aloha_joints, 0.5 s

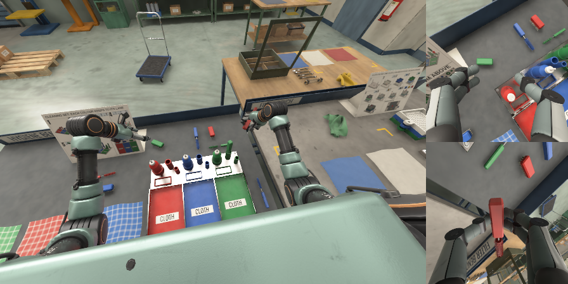R joints 17 16 93 25 -81 -47, 610 -295 182, 48 16 -86, 55 72 43, 17, tips 0 -17 145, 12 17 146, -12 17 146. L joints 17 19 105 37 -93 65, 575 254 249, 43 -30 -85, -58 -82 0, 61, tips 0 40 145, 12 -38 146, -12 -39 146. Torso joints 879. Base. Head -10 56. Camera 124 -12 788, 55 -10 -83, -17 -99 0
[0.299, 0.337, 1.840, 0.642, -1.619, 1.138, 0.49, 0.000, 0.040, 0.145, 0.012, -0.038, 0.146, -0.012, -0.039, 0.146, 0.300, 0.285, 1.628, 0.442, -1.419, -0.822, 0.13, 0.000, -0.017, 0.145, 0.012, 0.017, 0.146, -0.012, 0.017, 0.146, 0.879, 0.000, 0.000, 0.000, -0.173, 0.979]

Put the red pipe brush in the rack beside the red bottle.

[0.299, 0.337, 1.840, 0.641, -1.619, 1.137, 0.49, 0.000, 0.040, 0.145, 0.012, -0.039, 0.146, -0.012, -0.039, 0.146, 0.212, 0.382, 1.771, 0.592, -1.298, -0.416, 0.02, 0.000, -0.001, 0.138, 0.012, 0.005, 0.142, -0.012, 0.004, 0.142, 0.879, 0.000, 0.000, 0.000, -0.174, 0.979]
